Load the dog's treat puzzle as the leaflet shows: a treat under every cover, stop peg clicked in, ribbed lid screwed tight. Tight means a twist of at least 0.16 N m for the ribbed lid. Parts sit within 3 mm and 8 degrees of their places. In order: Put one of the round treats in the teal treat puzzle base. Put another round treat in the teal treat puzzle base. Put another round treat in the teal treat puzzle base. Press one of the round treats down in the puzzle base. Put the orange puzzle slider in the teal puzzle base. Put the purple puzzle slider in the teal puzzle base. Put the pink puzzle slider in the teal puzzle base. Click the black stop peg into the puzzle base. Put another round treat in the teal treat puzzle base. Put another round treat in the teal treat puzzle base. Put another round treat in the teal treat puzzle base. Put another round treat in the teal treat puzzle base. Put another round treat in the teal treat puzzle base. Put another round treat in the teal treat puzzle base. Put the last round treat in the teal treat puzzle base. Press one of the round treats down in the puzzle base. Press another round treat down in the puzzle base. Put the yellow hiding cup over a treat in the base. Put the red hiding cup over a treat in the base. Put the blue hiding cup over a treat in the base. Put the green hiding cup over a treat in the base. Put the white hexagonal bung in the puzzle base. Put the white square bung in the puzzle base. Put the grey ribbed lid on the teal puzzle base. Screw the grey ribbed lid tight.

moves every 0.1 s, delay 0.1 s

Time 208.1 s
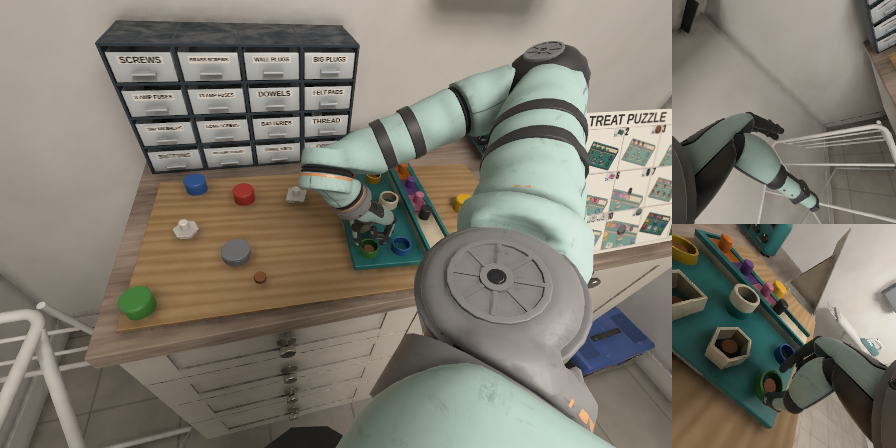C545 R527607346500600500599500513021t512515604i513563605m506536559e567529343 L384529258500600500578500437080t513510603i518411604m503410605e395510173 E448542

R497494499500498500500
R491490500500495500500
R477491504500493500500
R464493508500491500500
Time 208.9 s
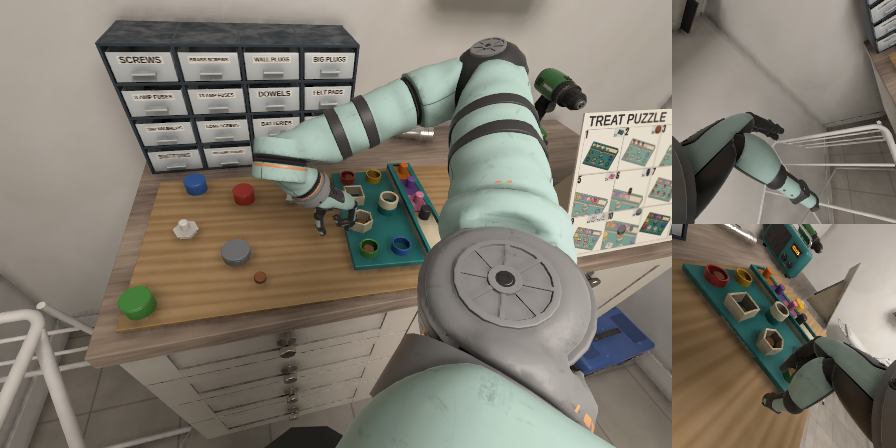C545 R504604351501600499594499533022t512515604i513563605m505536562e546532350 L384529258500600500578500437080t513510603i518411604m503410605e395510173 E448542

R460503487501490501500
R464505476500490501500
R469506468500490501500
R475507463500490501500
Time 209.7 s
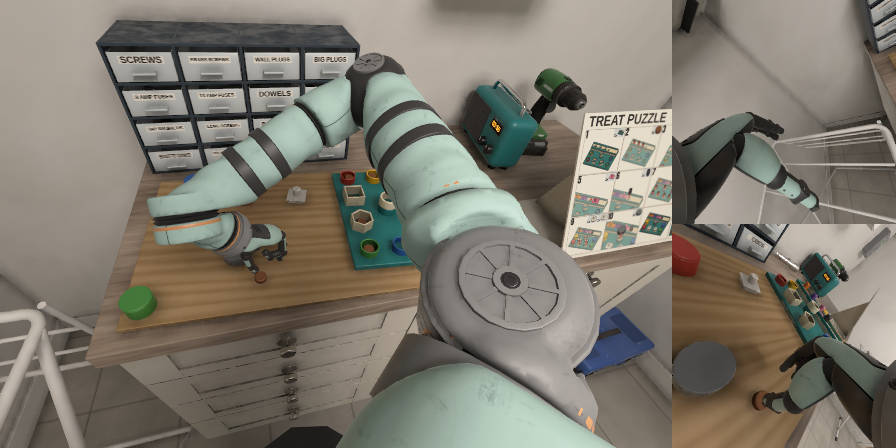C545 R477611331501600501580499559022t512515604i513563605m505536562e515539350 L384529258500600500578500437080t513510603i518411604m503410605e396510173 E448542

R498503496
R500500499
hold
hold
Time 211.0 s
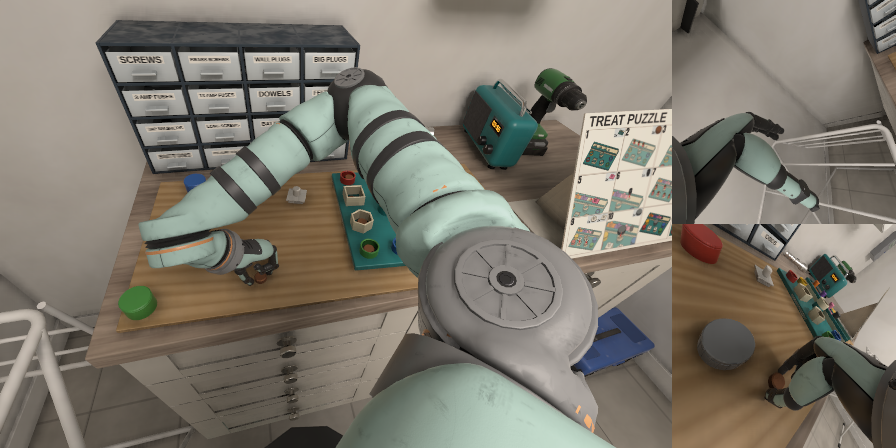C545 R475616330500600500579500561011t513522605i513556605m505536562e513542349 L384529258500600500578500437080t513510603i518411604m503410605e395510173 E448542

Rt501506498i501494498m500501498
Rt501508498i501492498m500500497
R501498500
R504493501500502500500m500500497
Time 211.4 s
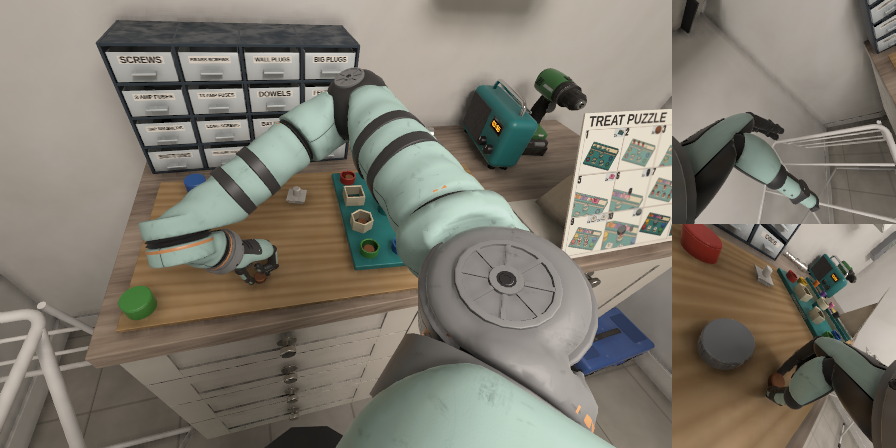C545 R475616330500600500579500561009t513524604i513554605m505536560e513542349 L384529258500600500578500437080t513510603i518411604m503410605e395510173 E448542

R508488504500505500500
R516485514500507500500m500500497
R524483525500509500500t500507498
R527485532500510500500
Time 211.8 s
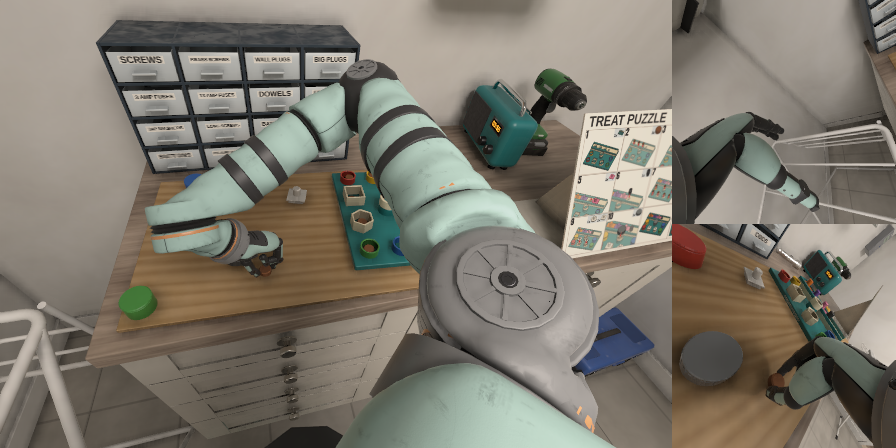C545 R480611335500600500584500554009t513524604i513554605m505536557e523537351 L384529258500600500578500437080t513510603i518411604m503410605e396510173 E448542

R527488536501511500500m500500498
R529490535501511499500
R532491532500510499500
R537492526500510500500m500501498
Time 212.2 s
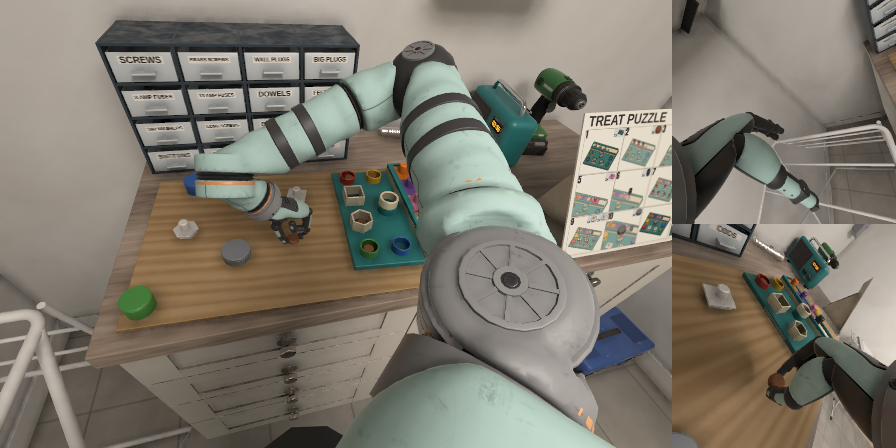C545 R493606350500600499592500540009t513524604i513554605m505536555e539532351 L384529258500600500578500437080t513510603i518411604m503410605e395510173 E448542

R542493518501510500500
R545494508501510499500
R546495500501510499500
R546496493500510499500
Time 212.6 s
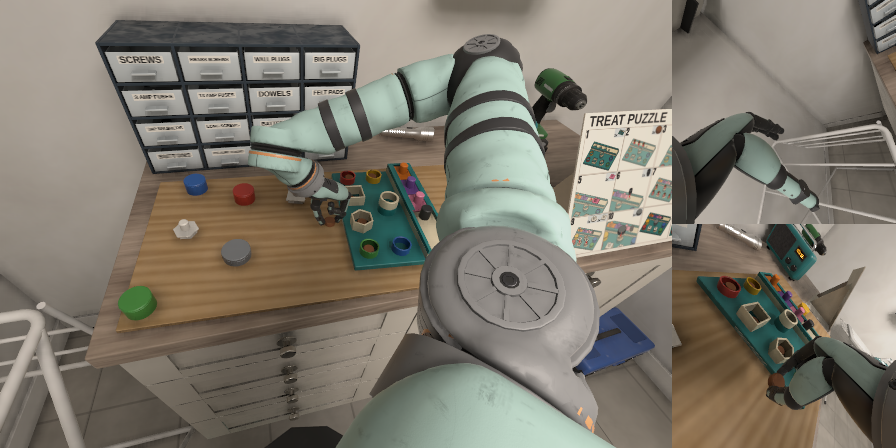C545 R511604357500600500597500525009t513524604i513554605m505537553e557529347 L384529258500600500578500437080t513510603i518411604m503410605e395510173 E448542

R545497488500510499500
R544498484500510500500
R543499483500511500500
R538502487500511499500
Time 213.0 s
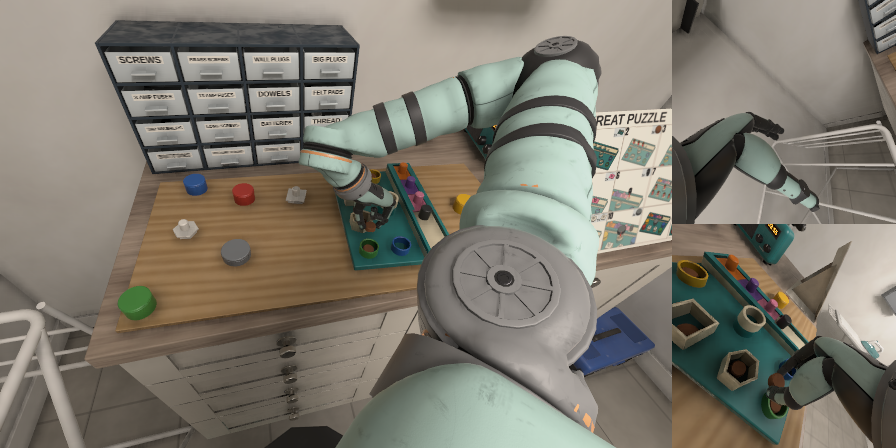C545 R531603352499600500600501509009t513524604i513554605m505537553e575527338 L384529258500600500578500437080t513510603i518411604m503410605e395510173 E448542

R531506492500510499500
R519506496500507499500
R508505498499504499500
hold
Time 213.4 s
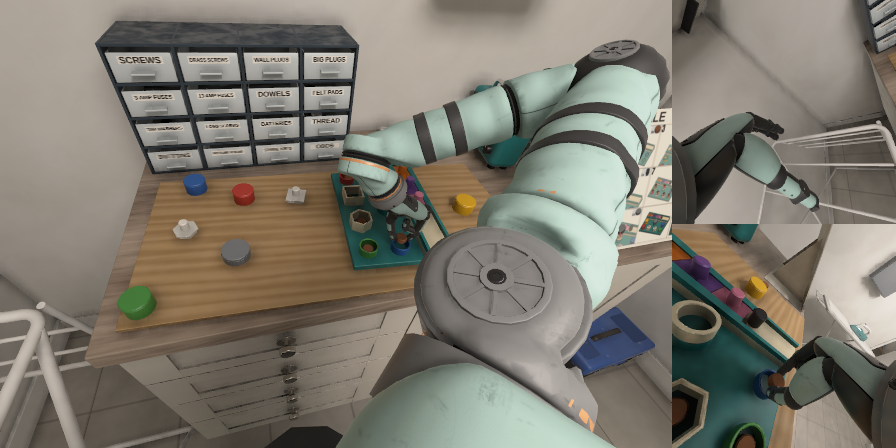C545 R542606349500600500600500497009t513524604i513554605m505537553e579526334 L384529258500600500578500437080t513510603i518411604m503410605e395510173 E448542

R500499499500500500500
hold
hold
R501500499t500503499i500496499
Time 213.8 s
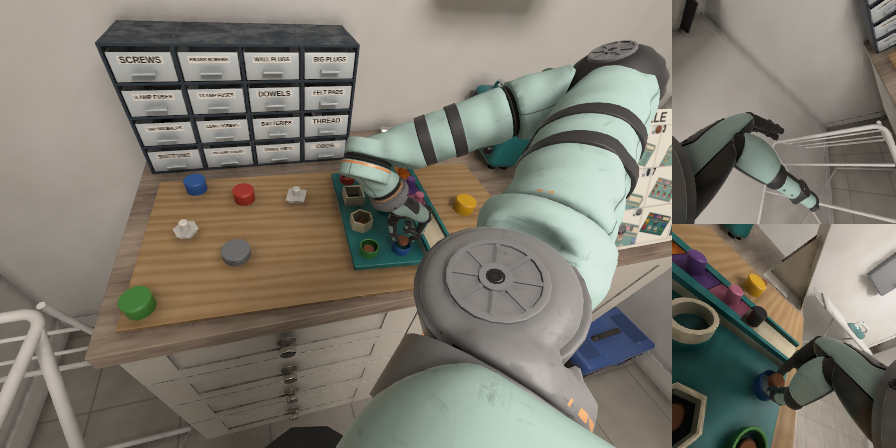C545 R543606349500600500600500496009t513524604i513554605m505537553e580526334 L384529258500600500578500437080t513510603i518411604m503410605e395510173 E448542

R501501500t501500500i500499500
R500500500t500499500i500501500
Rt500499500i500502500
Rt500498500i500503500
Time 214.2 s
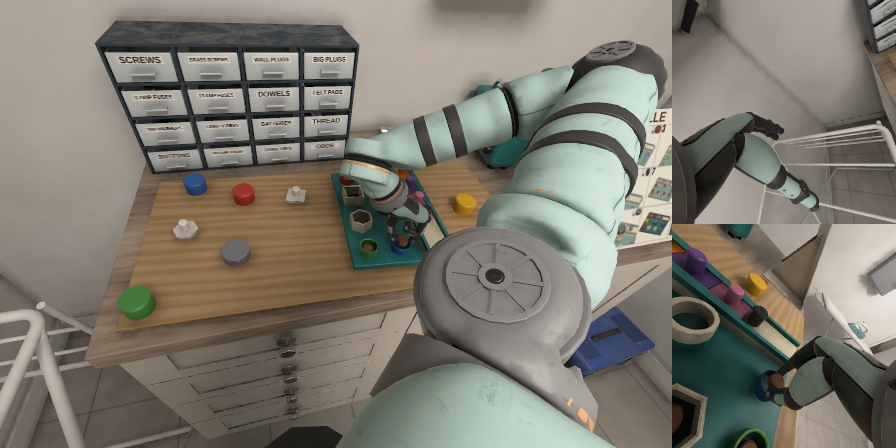C545 R543607349500600500600500496011t513522604i513555605m505537553e579526334 L384529258500600500578500437080t513510603i518411604m503410605e395510173 E448542

Rt500497500i500503500
Rt500494500i500507500m500499503
Rt500494500m500500505
Rm500500505
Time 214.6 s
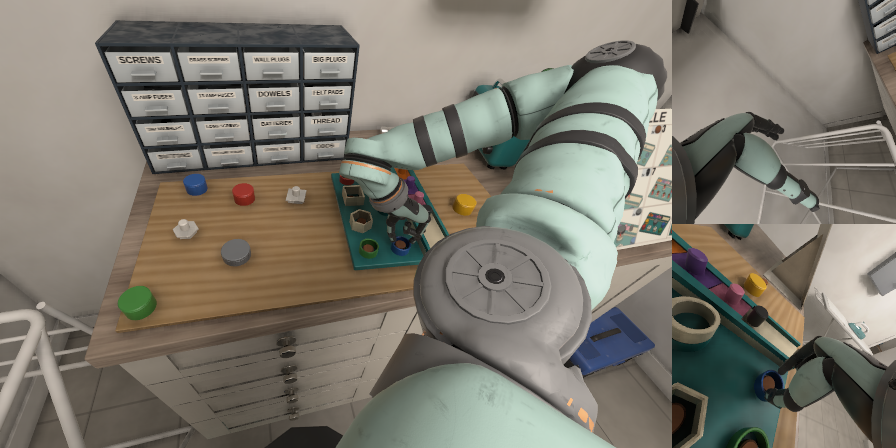C545 R543607349500600500600500496017t513519604i513560605m505537555e579526334 L384529258500600500578500437080t513510603i518411604m503410605e395510173 E448542

Rm500500505
Rm500500504
R501493500500498500500m500500504
R504486502500496500500
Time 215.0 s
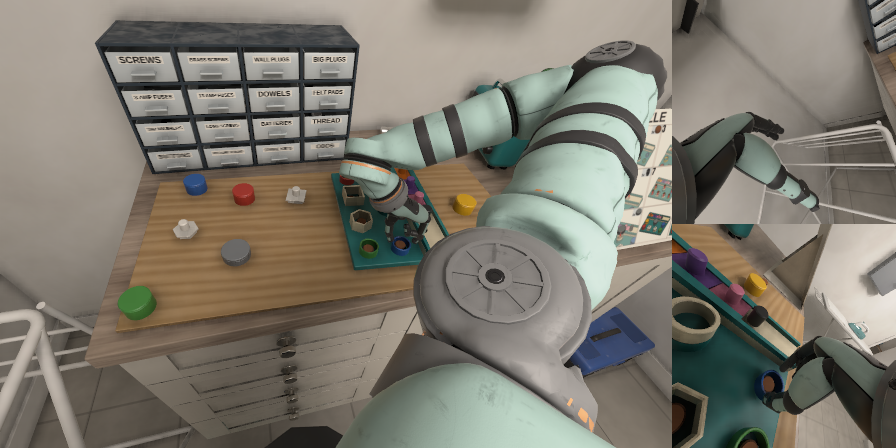C545 R543607349500600500600500496022t513516604i513563605m505537561e580526333 L384529258500600500578500437080t513510603i518411604m503410605e395510173 E448542

R514480510501495500500
R523478519501493500500
R529482525500493500500e519497478
R532488530500493500500
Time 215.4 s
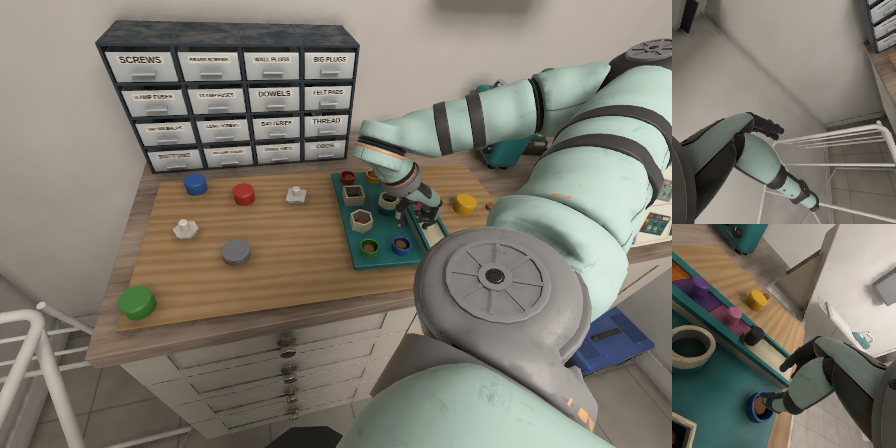C545 R550599356500600500600500506022t513515604i513563605m505537562e588523325 L384529258500600500578500437080t513510603i518411604m503410605e395510173 E448542

R534493532500492500500
R536495529501492500500
R540499519501492499500
R545502510501492499500e515499477
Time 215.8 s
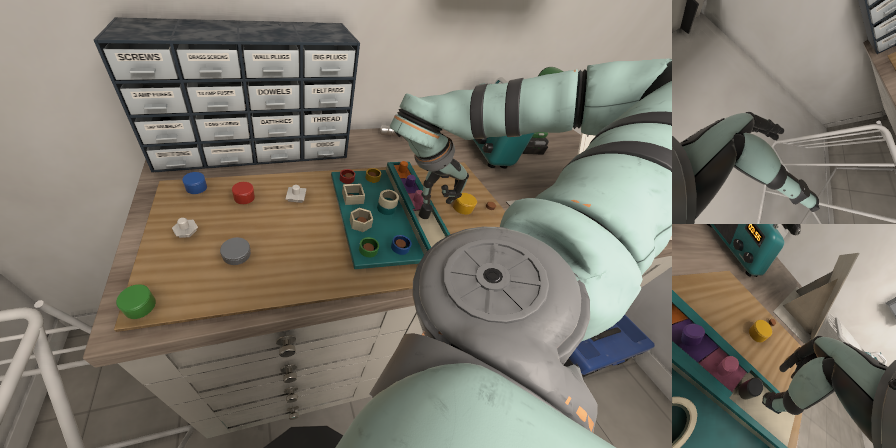C545 R564596368499600499599501516022t513515604i513563605m505537562e592521319 L384528258500600500578500437080t513510603i518411604m503410605e395510173 E448542

R545504511501492500500e514502479
R543506516501492500500e509502487
R541508520501492500500e505503494
R540510523501492500500e503505498
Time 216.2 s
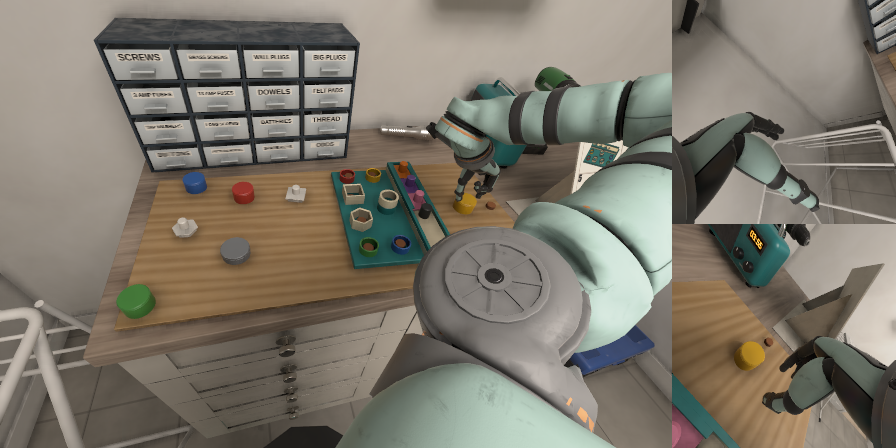C545 R585599376500600499596500529022t513515604i513563605m505537562e597522311 L384528258500600500578500437080t513510603i518411604m503410605e395510173 E448542

R539512523501492500500e501508503
R537514522501492500500e498505507
R531517518501492500500e494502512
R523519512501493499500
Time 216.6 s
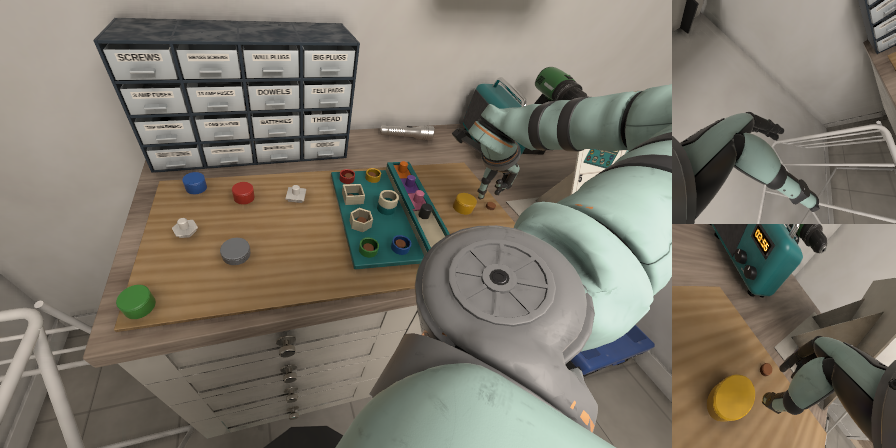C545 R602605386500600499591501540022t513515604i513563605m505537562e596524314 L384528258500600500578500437080t513510603i518411604m503410605e395510173 E448542

R512516506502495499500
R503511501501497500500
R500505499
hold
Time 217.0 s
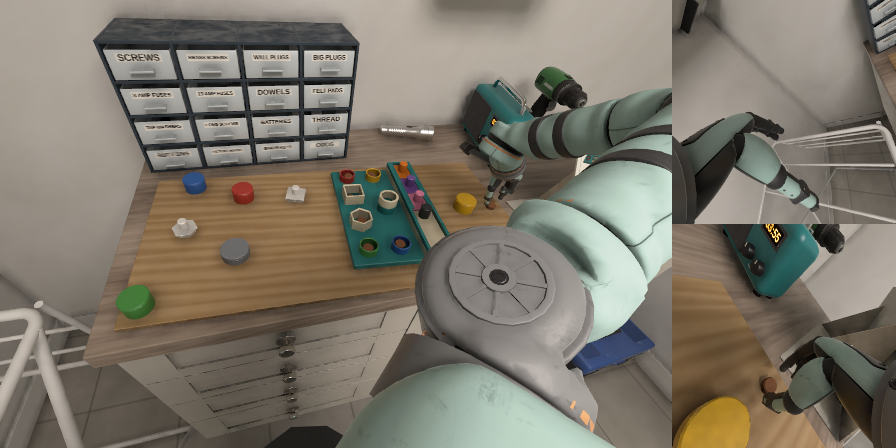C545 R606612388500600499589500546022t513515604i513563605m505537562e595525316 L384528258500600500578500437080t513510603i518411604m503410605e395510173 E448542

hold
R499504498t500502500i500497500
R499509497t500505500i500495500e494498507
R499506498i500495500
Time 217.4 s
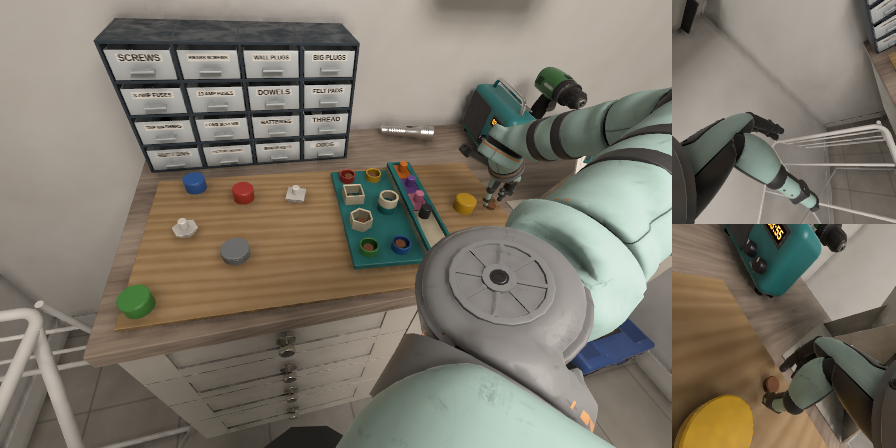C545 R606614388500600500589500546021t513516604i513562605m505537562e594525318 L384528258500600500578500437080t513510603i518411604m503410605e395510173 E448542

Ri500495500
Rt500503500i500495500
Rt500503500i500495500
Rt500503500
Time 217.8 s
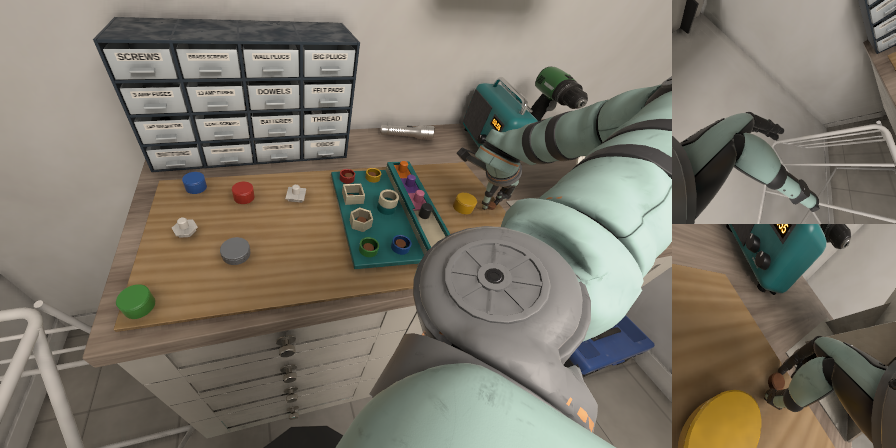C545 R606615388500600500589500546014t513521604i513557605m505537562e593525318 L384528258500600500578500437080t513510603i518411604m503410605e395510173 E448542

Rt500503500
Rt500501500i500497499
R500497499t500504499i501493498m500500499
R500492499t500507498i501491497m500500497
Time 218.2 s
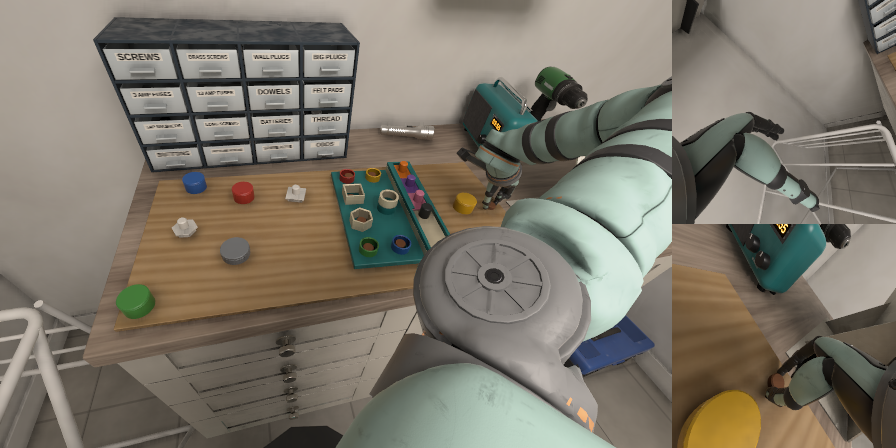C545 R606615388500600500589500546011t513522604i513554605m505537562e593525318 L384528258500600500578500437080t513510603i518411604m503410605e395510173 E448542

R499486498i501493498
R489477496501500500500i501493498m500500497
R476471494m500500497
R465474493
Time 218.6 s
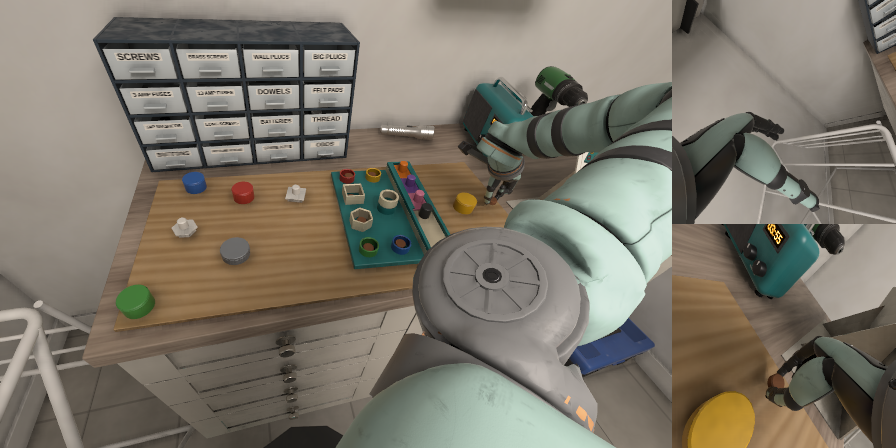C545 R602607387500600500589500546010t513523604i513553605m505537559e595522314 L384528258500600500578500437080t513510603i518411604m503410605e395510173 E448542

R457480492m500500497
R454484492
R453487492
R452490491t501507499m500500498
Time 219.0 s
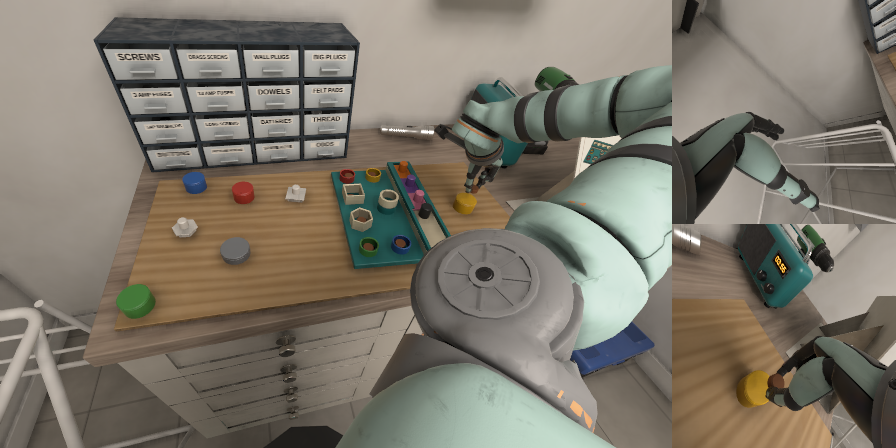C545 R584599385500600501589499546010t513523604i513553605m505537556e593519316 L384528258500600500578500437080t513510603i518411604m503410605e395510173 E448542

R452491491
R451493491
R451495492m500501498
R451497492
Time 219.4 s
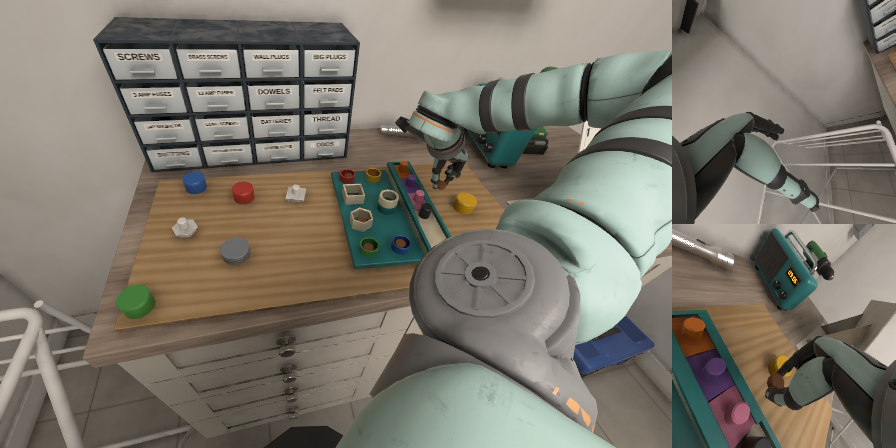C545 R562596381500600501589499546010t513523604i513553605m505537554e588520323 L384528258499600500578500437080t513510603i518411604m503410605e395510173 E448542

R453500491
R459504491
R469506492
R482506494
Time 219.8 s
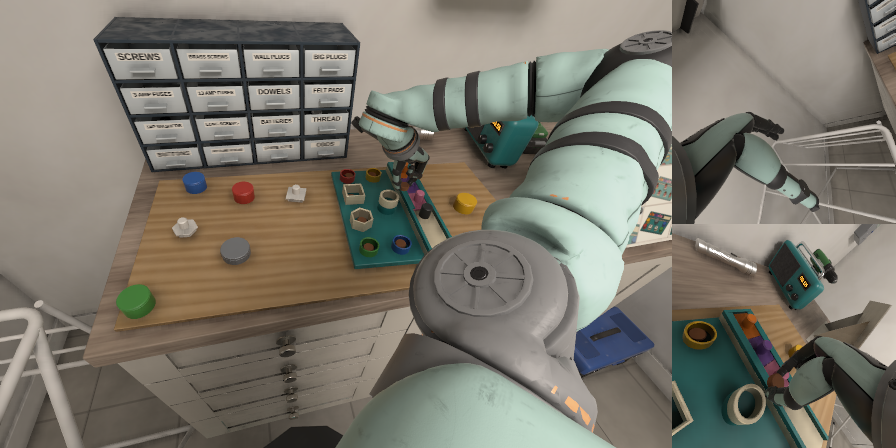C545 R545597378501600500589499546010t513523604i513553605m505538553e582523331 L384528258500600500578500437080t513510603i518411604m503410605e395510173 E448542

R493505497
R499502498
hold
hold
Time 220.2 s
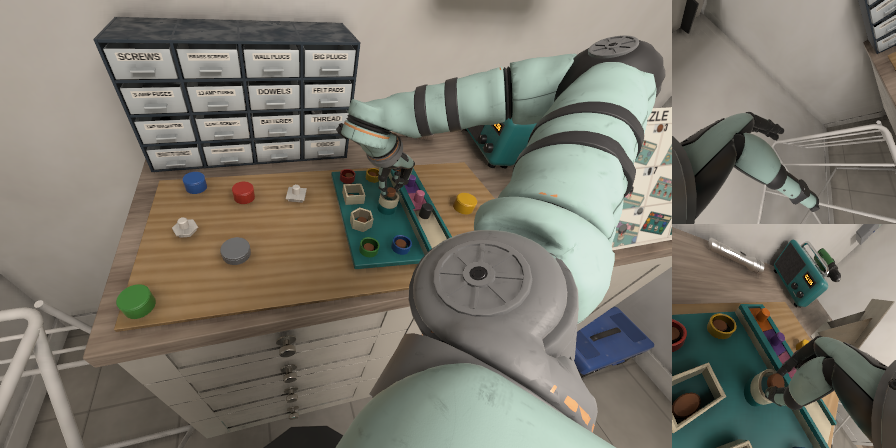C545 R539600377500600500589500546010t513523604i513553605m505538553e579525334 L384528258500600500578500437080t513510603i518411604m503410605e395510173 E448542

hold
R500500499t500504499i500497499
R500501499t500501500i500499500
Rt500499500i500501500
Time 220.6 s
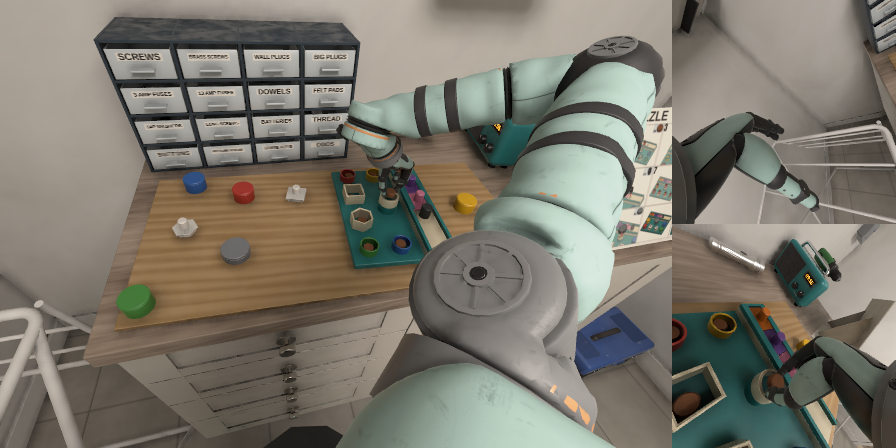C545 R539600377500600500589500546010t513523604i513553605m505538553e579525334 L384528258500600500578500437080t513510603i518411604m503410605e395510173 E448542

Rt500498500i500501500
Rt500497500i500502500
Rt500497500i500503500
Rt500494500i500507500m500499503
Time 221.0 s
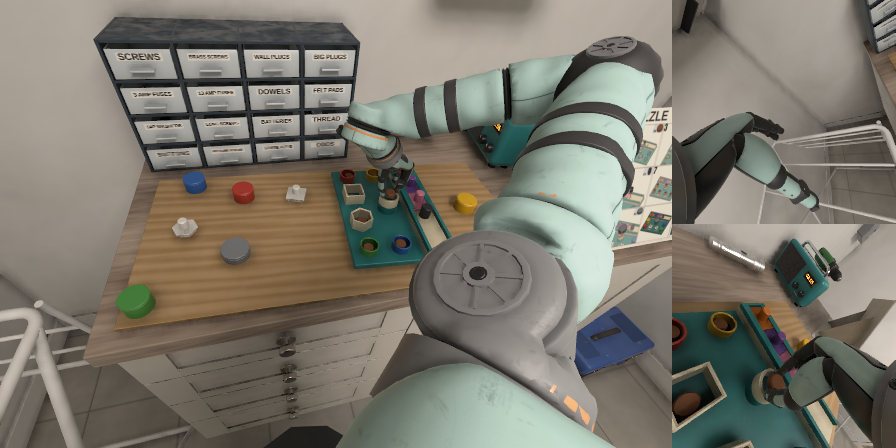C545 R539601377500600500589500546014t513520604i513555605m505538553e578525334 L384528258500600500578500437080t513510603i518411604m503410605e395510173 E448542

Ri500507500m500498506
Ri500506500m500498506
Rm500500506
hold
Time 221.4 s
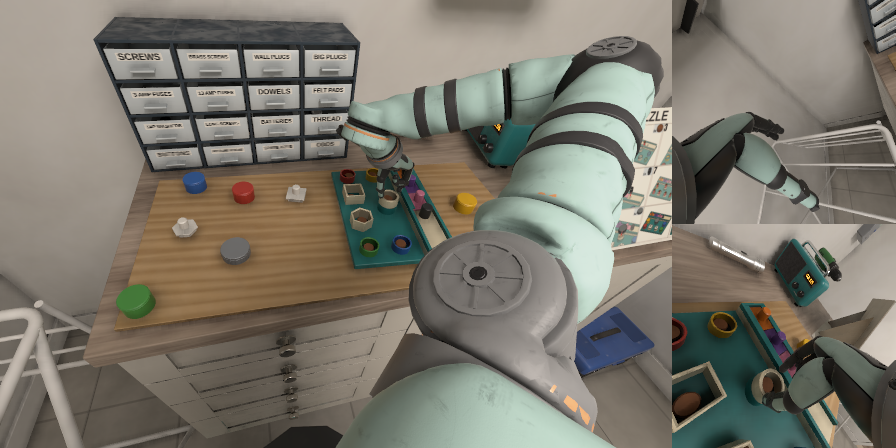C545 R539601377500600500589500546022t513515604i513563605m505536559e578525334 L384528258500600500578500437080t513510603i518411604m503410605e395510173 E448542

R500495499m500501503
R500491499
R500490499m500500501
R500490498
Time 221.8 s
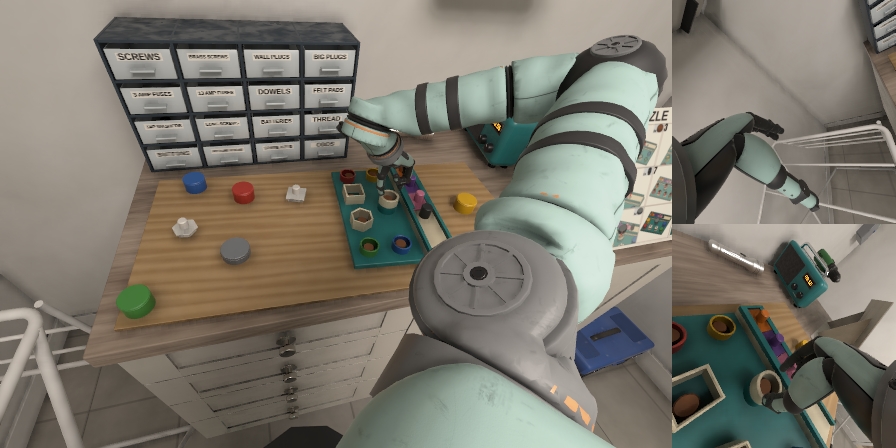C545 R539598377500600500589500546023t513515604i513563605m505537562e579525334 L384528258500600500578500437080t513510603i518411604m503410605e395510173 E448542

hold
hold
hold
R501498499t504502500i500504500m500500501
Rt524514498i501516499m499499513
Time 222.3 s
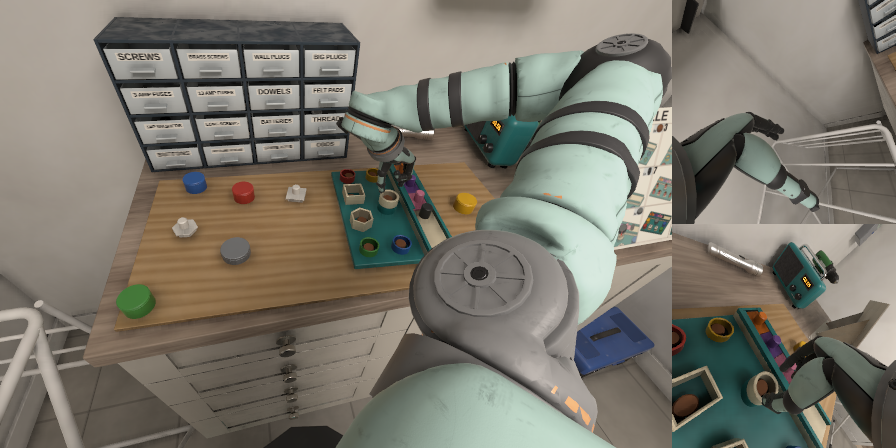C545 R539597377500600500589500546023t513515604i513564605m505537562e579524333 L384528258500600500578500437080t513510603i518411604m503410605e395510173 E448542

Rt541532488i504536493m498524538
Rt541549474i508549480m498568537
Rt519556463i507540479m499586513
Rt495547466i506522484m500568490
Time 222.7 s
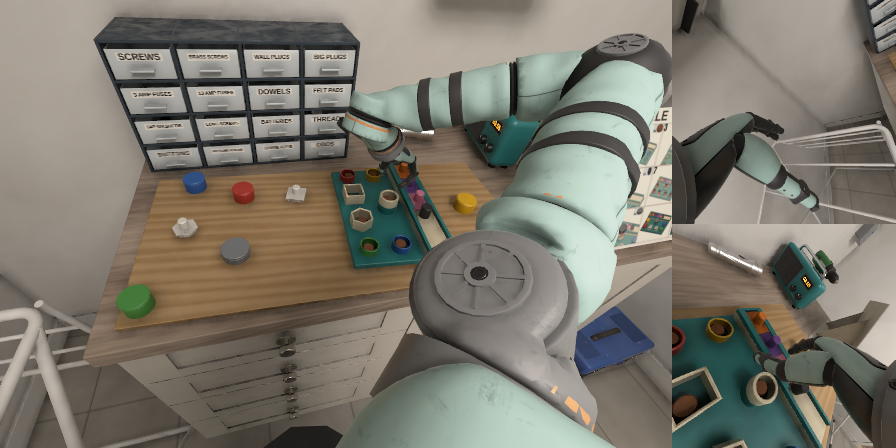C545 R539597377500600500589500546031t561559583i519612590m503592606e579524333 L384528258500600500578500437080t513510603i518411604m503410605e395510173 E448542

Rt486528479i503508492
Rt494509492i501499501m500507495
Rt497496503i495481515m500483510
Rt495483510i492454524m500443512
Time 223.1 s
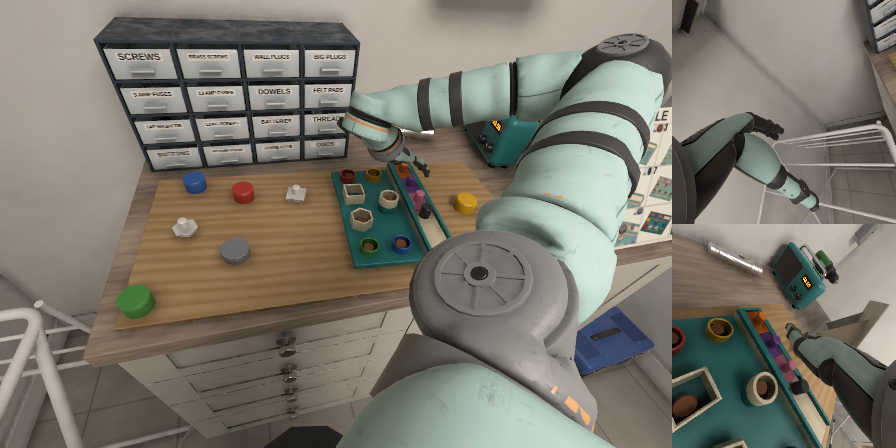C545 R539597377500600500589500546021t550584564i521615588m503620594e579524333 L384528258500600500578500437080t513510603i518411604m503410605e395510173 E448542

Rt485471511i493432519m501419485
Rt475463503i498440507m502434463
Rt476468496i501461498m502467464
Ri501485497
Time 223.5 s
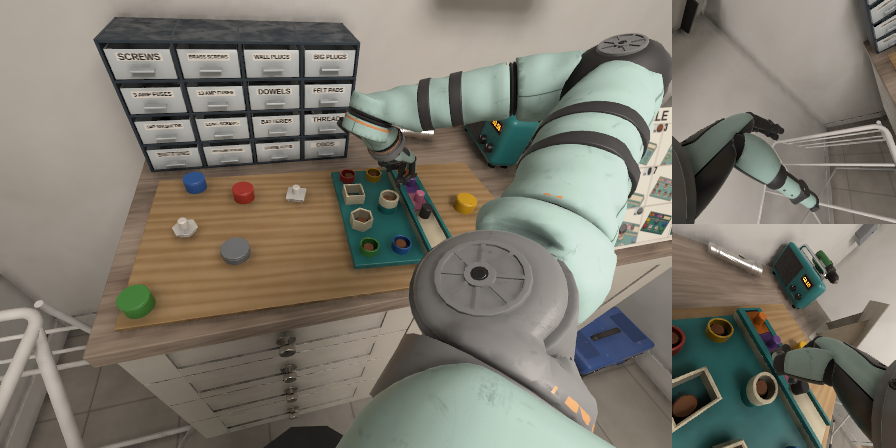C545 R539597377500600500589500546000t528549572i515545606m505538571e579524333 L384528258500600500578500437080t513510603i518411604m503410605e395510173 E448542

Ri500496499m500498494
Rt494497497i500499500m500499495
R499500498t497498498m500500496
R498503498t498499498
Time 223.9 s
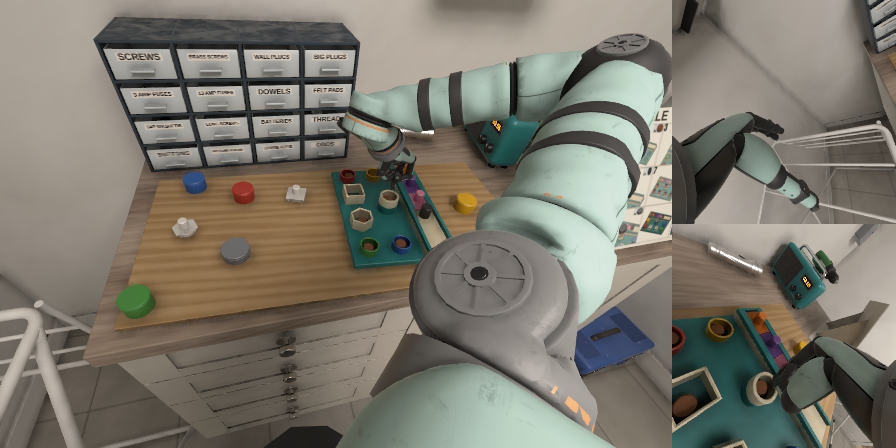C545 R539597377500600500589500546000t519538569i515541605m505536563e579525334 L384528258500600500578500437080t513510603i518411604m503410605e395510173 E448542

R497505498
R497506498
R498507498t499500499
R500510498
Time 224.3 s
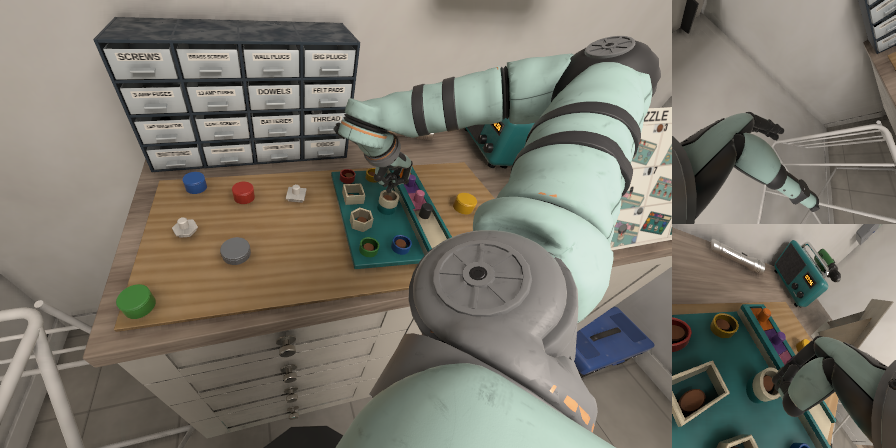C545 R538600377500600500589500546000t518537568i515541605m505536563e578526335 L384528258500600500578500437080t513510603i518411604m503410605e395510173 E448542

R501509498
R500506498
R500502499
hold
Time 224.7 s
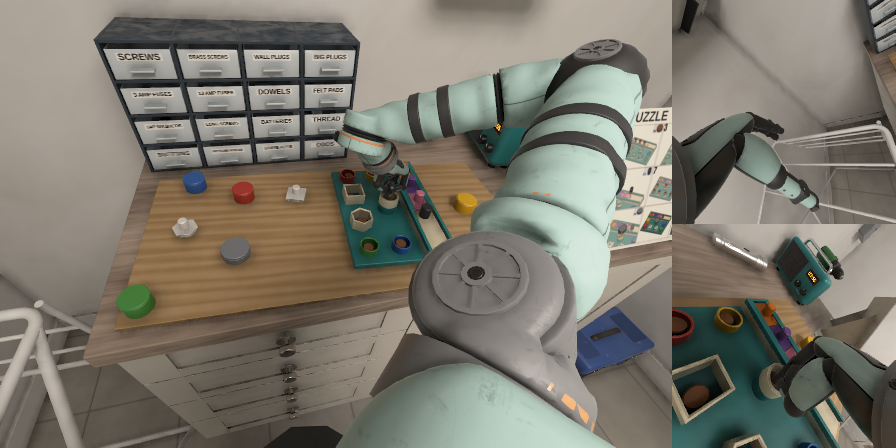C545 R538604377500600500589500546000t518538567i515539604m505536563e577527336 L384528258500600500578500437080t513510603i518411604m503410605e395510173 E448542

R501501499
R502501498
R503500497
Ri499502501
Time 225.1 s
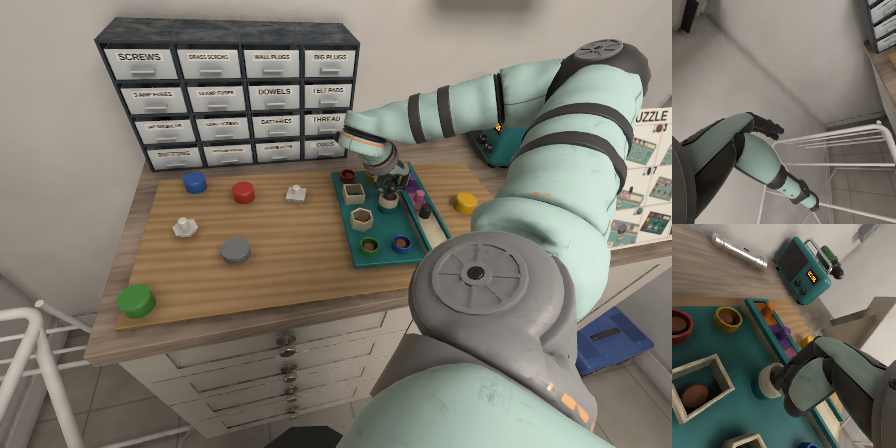C545 R539604376500600501589500546000t518538567i515538604m505536563e577526336 L384528258500600500578500437080t513510603i518411604m503410605e395510173 E448542

R501498498
R501495498i499503501
R500487499
R500478499i500501500
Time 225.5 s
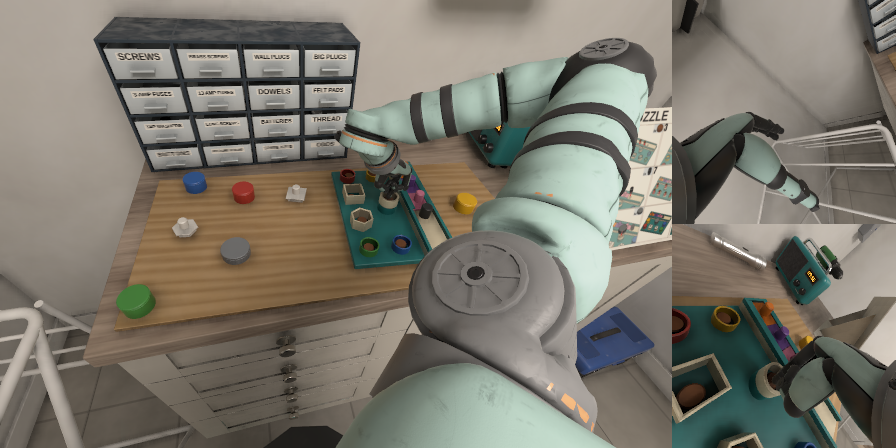C545 R539601376500600500589500546000t518537567i514541605m505536563e578526335 L384528258500600500578500437080t513510603i518411604m503410605e395510173 E448542

R500479499
Ri500499500
Ri500499500
R500498499
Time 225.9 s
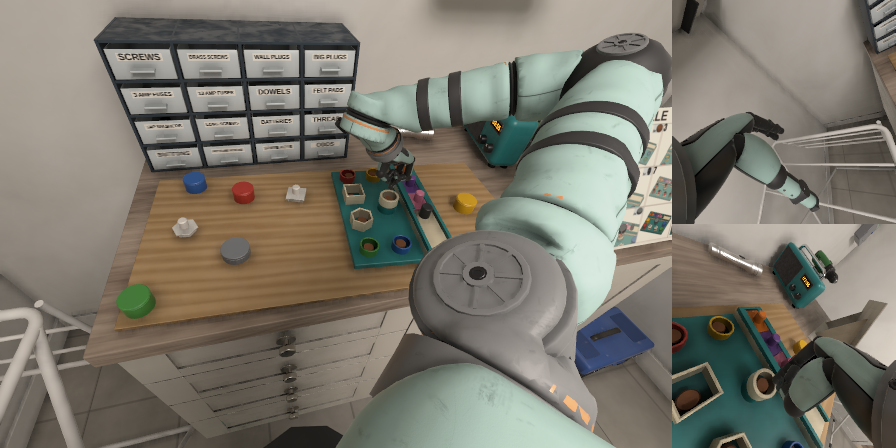C545 R538596376500600500589500546000t518537567i514541605m505536563e579524334 L384528258500600500578500437080t513510603i518411604m503410605e395510173 E448542

hold
R498497500
R493496502
R484498504
